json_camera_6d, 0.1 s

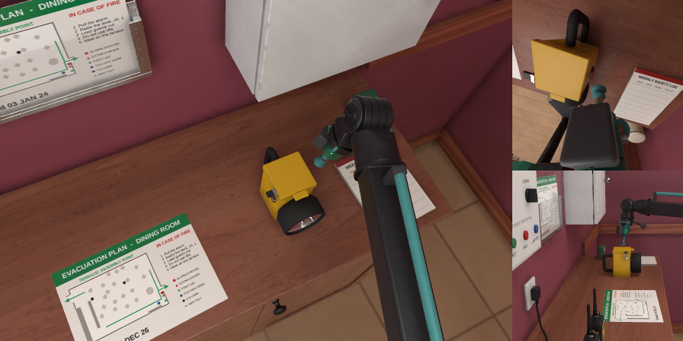R 130 -17 955, -31 38 87, 55 -68 49, 40. Camera 972, 7 -44 -90
{"arm": {"position": [0.130, -0.017, 0.955], "rotation": [-0.778, -0.628, -0.004, 0.547, -0.680, 0.489], "gripper": 0.040}}

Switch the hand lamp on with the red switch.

{"arm": {"position": [0.128, -0.010, 0.976], "rotation": [-0.778, -0.628, -0.003, 0.546, -0.680, 0.489], "gripper": 0.040}}
